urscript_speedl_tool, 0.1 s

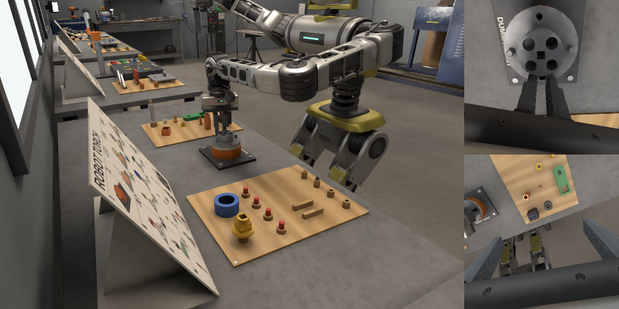R -114 95 1207, 0 100 0, -30 0 96, 110. L -47 383 961, -1 100 0, -98 0 -19, 14. Base. Camera 1236, -1 44 90, 100 2 0

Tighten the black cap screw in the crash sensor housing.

speedl(in_tool([0.000, 0.000, 0.000, 0.00, 0.00, 0.00]), a=5) # right
rq_move(0) # right
speedl(in_tool([0.003, 0.005, 0.003, -0.01, 0.00, -1.80]), a=5) # left
rq_move(200) # left
set_base([0.000, 0.000, 0.00])
